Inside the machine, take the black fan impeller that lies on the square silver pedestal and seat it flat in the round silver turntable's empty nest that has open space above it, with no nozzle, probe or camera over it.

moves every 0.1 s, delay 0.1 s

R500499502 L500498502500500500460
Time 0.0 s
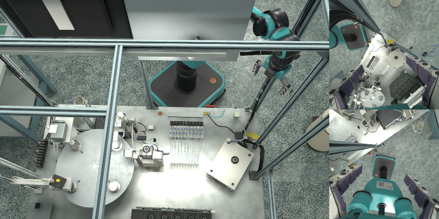C567 R455806455500600500432500574116e481732558 L593774393500600500567500426116e550733488

L500498501499500500460
L499496500497501501460
L498494497494502502460
L497492495491504504465
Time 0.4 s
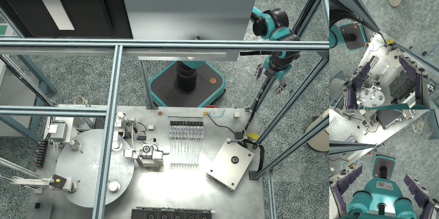C567 R454806455500600500432500574116e481732558 L592774392500600499567499426074e550733488

R500498502 L494489491487505505500
L490486489484507506500
L487483487481507505500
L484481486479507505500
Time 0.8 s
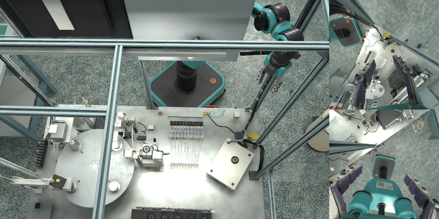C567 R455806455500600500432500574116e481732558 L590771389493598483562491422054e549732492

L483479486477507504500
L482478486477506504500
L482476487477505503500
L483475488477505503500
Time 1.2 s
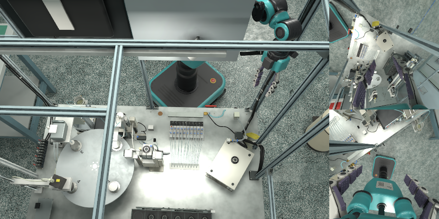C567 R454806455500600500432500574116e481732558 L584765384486591462558476422054e545731500

L484473489476504502500
L485472490476503502500
L485469491476501503500
L485465491476500504500
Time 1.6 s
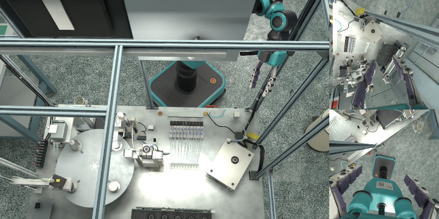C567 R454806455500600500432500574116e481732558 L579757380482579441556459428054e541731508

L485458491476496508500
L486450490475492513500
L490446494479486522500
L495445502485480530500
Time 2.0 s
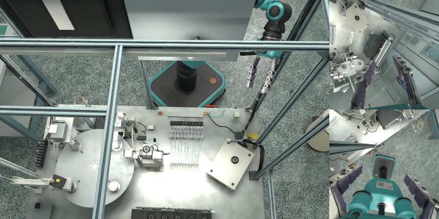C567 R454806455500600500432500574116e481732558 L574743377478559422566450444054e537732515

L501452515495477536500
L506462528503476538500
L510474542510476537500
L512483554516476536500
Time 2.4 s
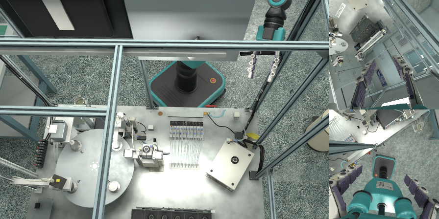C567 R455806455500600500432500574116e481732558 L575731381478550416589475462054e534733517

L514490564520477534500
L514495570523478533500
L515500574525478532500
L514503576527479531500
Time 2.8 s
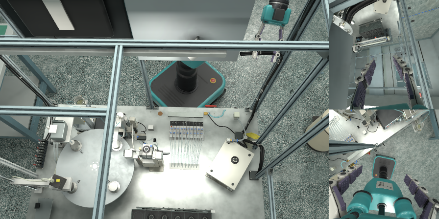C567 R454806455500600500432500574116e481732558 L580728402478561424597520488054e529734518

L512508577529479531500
L510513578531480532500
L506519574532481531500
L501525567532483530500
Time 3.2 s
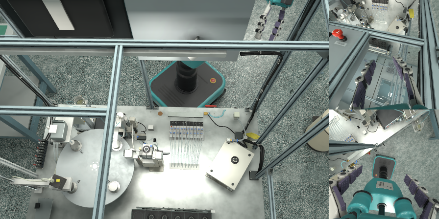C567 R454806455500600500432500574116e481732558 L584732425471574439585549519054e527733513

L497528556530486526500
L494528544526489522500
L494523532520492516500
L496517522515495511500
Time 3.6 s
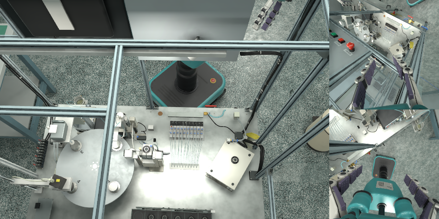C567 R455806455500600500432500574116e481732558 L584740440459580456567559545054e527733512

L497510514509497507500
L499505509
hold
hold
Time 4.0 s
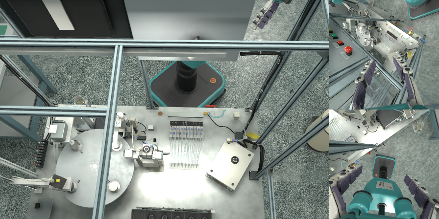C567 R455806455500600500432500574116e481732558 L583743443455581461562559552054e527733511

L500499503501500500500
L500498502
hold
hold
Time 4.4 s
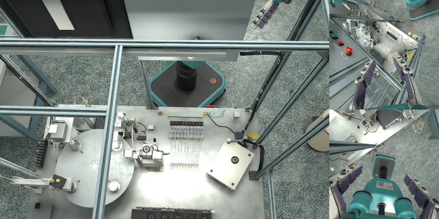C567 R454806455500600500432500574116e481732558 L583743443455581462562559552054e527733511

R500501501 L500501502
R500506501e500508500 L500506502e500508500
R500514502e500516500 L500515502e500516500
R500523502e500524500 L500523502e499524500
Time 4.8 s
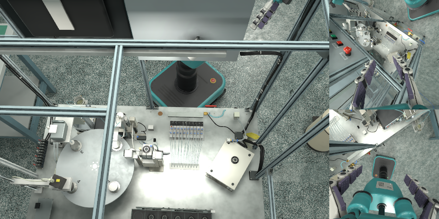C567 R454807455500600500432500574116e481732558 L583744443455581462562559552054e527733511

R500531502e500528500 L500531502e497528501
R500533502e500529499 L500532502e497529501
R500531501e500529499 L500531502e498529501
R500528501e500529500 L500528502e499529500
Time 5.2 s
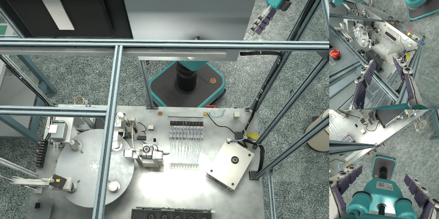C567 R454817455500600500432500574116e481740558 L583754443455581462562559552054e526741512

R500527501e500529500 L500528502e500529500
R500526502e500529500 L500527502e500529500
R500526502e500529500 L500526502e500529500
R500527502e500529500 L500527502e500529500
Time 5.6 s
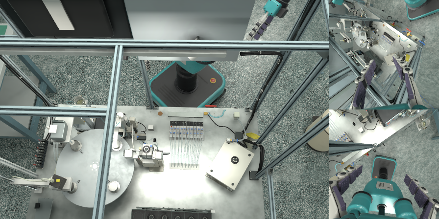C567 R454827455500600500432500574116e481751557 L583764443455581462562559552054e526753512

R500527502e500529500 L500527502e500529500
R500524502e500529500 L500524502e501529499
R500517501e500525501 L500517502e503524499
L500508502
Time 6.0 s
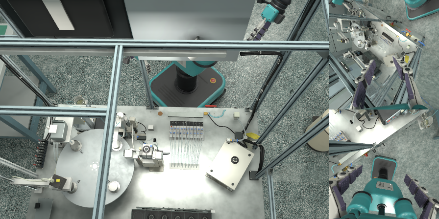C567 R454835455500600500432500574116e481760558 L583772443455581462562559552054e527761512

hold
hold
R500499502
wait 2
L498504500501498502500
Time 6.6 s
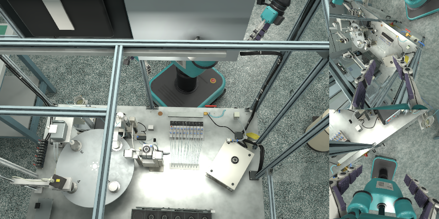C567 R454836455500600500432500574116e481762558 L583773443455581462562559552054e527763511

L495510496503496504500
L489521490506492509500
L484532484510488513500
L477544477514483519500
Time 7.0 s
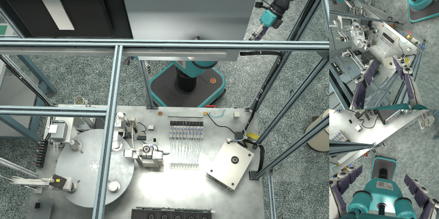C567 R454836455500600500432500574116e481762558 L580779440452580463554560559054e526764513

L472553471518479522500
L468559466519476525500
L468561462519474525500
L469561458517471523500
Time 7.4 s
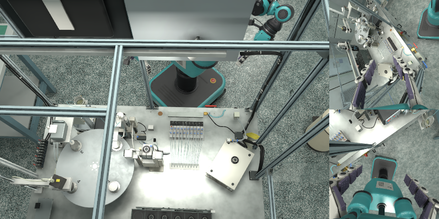C567 R454836455500600500432500574116e481762558 L571796430442574466523555580054e526764517

L472560454514469520500
L476559450511467517500
L481558447509465514500
L487557444507463512500
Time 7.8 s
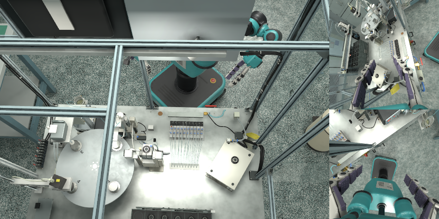C567 R454836455500600500432500574116e481762558 L562816414441568457484543589054e528764520

L492556442505462510500
L499554440504461508500
L504553438504461507500
L510551437504461506500
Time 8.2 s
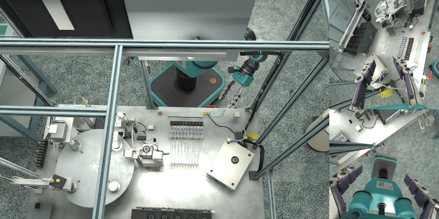C567 R454836455500600500432500574116e481762558 L560834396455566440446533577054e533763519

L514550435504462507500
L518548435504464507500
L520547435504466509500
L522547436505469510500
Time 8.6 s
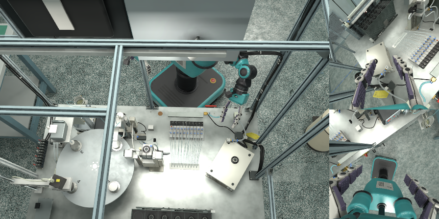C567 R454836455500600500432500574116e481762558 L564850375475567430418524553054e543761505

L522547437506471512500
L522545440507474512500
L520541445507477512500
L518535454506481510500
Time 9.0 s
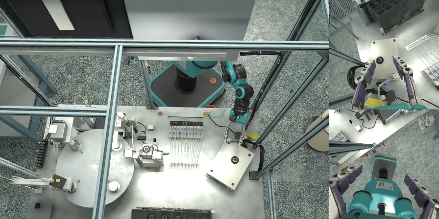C567 R454836455500600500432500574116e481762558 L570863358485569430405511531054e550763487

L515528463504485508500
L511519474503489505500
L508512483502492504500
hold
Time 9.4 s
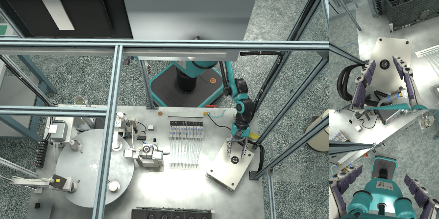C567 R454836455500600500432500574116e481762558 L574872346490572431401501516054e554768470

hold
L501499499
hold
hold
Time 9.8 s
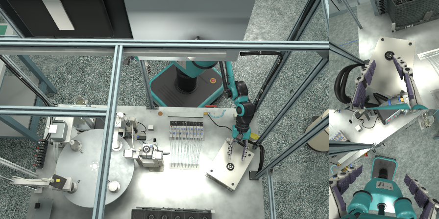C567 R454836455500600500432500574116e481762558 L574874344491572432401500513054e555769468

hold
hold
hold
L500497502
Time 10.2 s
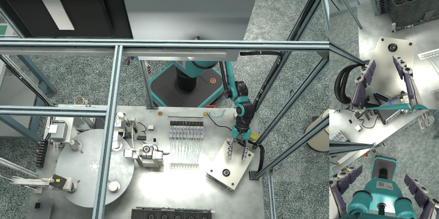C567 R454836455500600500432500574116e481762558 L574874344491572432401500513054e555769467

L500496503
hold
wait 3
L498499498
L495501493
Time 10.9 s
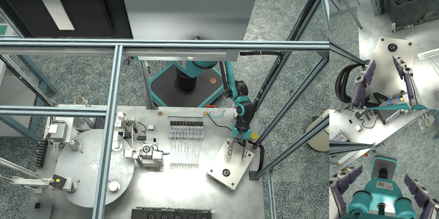C567 R454836455500600500432500574116e481762558 L574873344491572432401500513054e555769468

L489503485
L483505477
L479506472
L478506469
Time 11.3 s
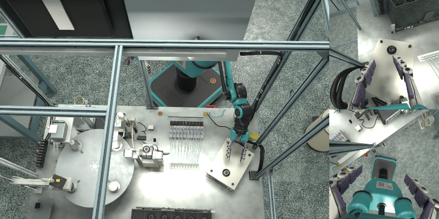C567 R454836455500600500432500574116e481762558 L571875339491572432401500513054e554771463

L479507471
L481507475
L486508481
L490508487
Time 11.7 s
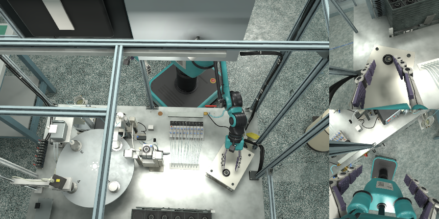C567 R454836455500600500432500574116e481762558 L564878330491573432401500513054e553775456

L495509494
L497510498
L499508500
L499505501
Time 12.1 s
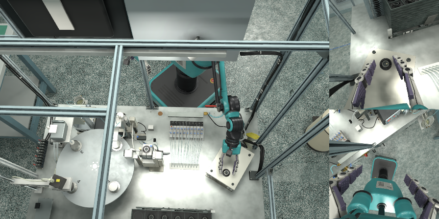C567 R454836455500600500432500574116e481762558 L562881328491572432401500513054e553777454

L500502501
hold
hold
hold
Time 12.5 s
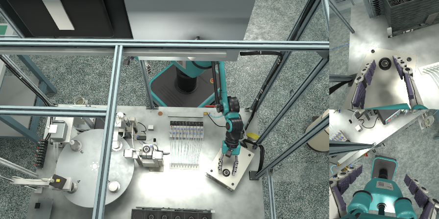C567 R454836455500600500432500574116e481762558 L562883327491572432401500513054e553777453

L500498501
L500498500
hold
L500498500499500500479
L500498501
hold
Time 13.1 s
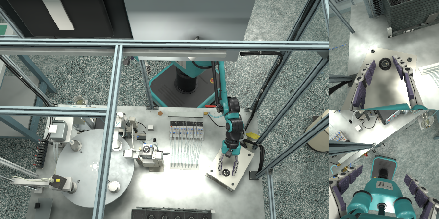C567 R454836455500600500432500574116e481762558 L562883327491572432401500513054e553778452

L500498502500500500500
hold
hold
L500497501
L500492501
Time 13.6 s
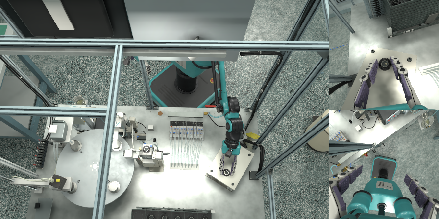C567 R454836455500600500432500574116e481762558 L562883327491572431401500513038e553778452

L499485501
L497474501
L493463501500502500500
L483453500500504500500
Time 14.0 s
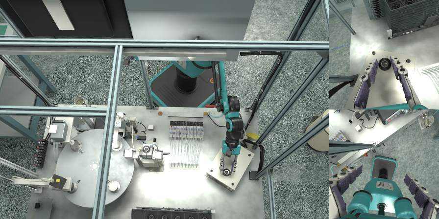C567 R454836455500600500432500574116e481762558 L562878327491572432401500513038e553776454

L472447498499507500500
L458448496499509500500
L447452495499510500500
L437460494499510500500
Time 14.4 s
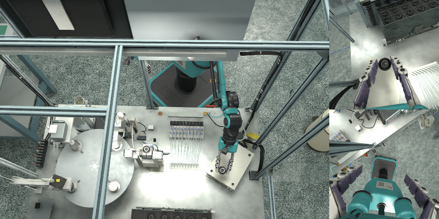C567 R454836455500600500432500574116e481762558 L553863326486573433402500520038e550772461

L431467493499511500500
L428474493499511500500
L426479493499511500500
L425484493499511501500
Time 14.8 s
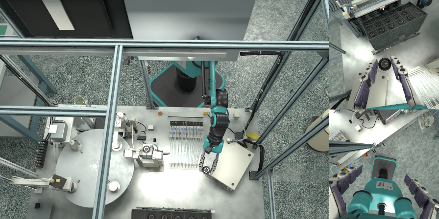C567 R454836455500600500432500574116e481762558 L532854324479573434405500530038e545770465

L423487493499511501500
L423491493500511501500
L423493492500511501500
L423495493500511500500
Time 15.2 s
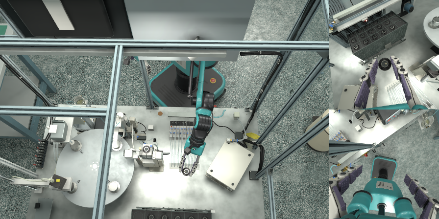C567 R454836455500600500432500574116e481762558 L505850322471573438409500542038e538772462

L423497493499511500500
L423499493499511500500
L423500493499511501500
L423502493500511501500
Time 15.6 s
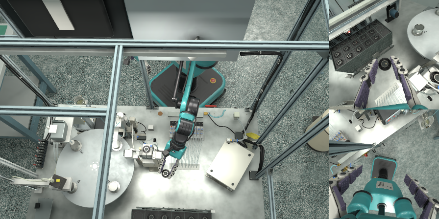C567 R454836455500600500432500574116e481762558 L481850319464572441415501553038e531776456

L423504493500511501500
L423506493500511501500
L425509493499511501500
L428511494499510500500
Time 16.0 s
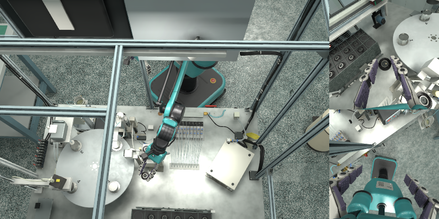C567 R454836455500600500432500574116e481762558 L460852317458573446421500561038e525781451

L434513495499510500500
L443514496500508500500
L453515497500507501500
L465513498500505501500
